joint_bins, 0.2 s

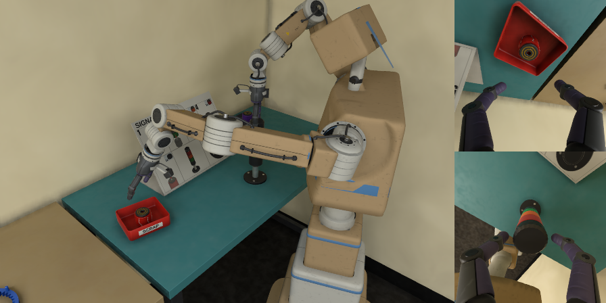R joints 146 6 -127 107 -45 45 -87, 343 -115 255, -1 0 -100, 16 -99 0, 71, tips 0 -44 146, 0 43 147. L joints 102 16 -110 47 -63 5 34, 634 272 154, 43 0 -90, 1 100 0, 80, tips 0 49 146, 0 -48 146. Torso joints 558. Base. Camera 22 1102 871, 29 -81 -51, -94 -33 -1

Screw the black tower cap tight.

128 128 129 127 127 129 133 109 128 137 128 128 118 128 128 128 128 128 128 128 128 163 128 128 128 128 128 128 128 128 128 128
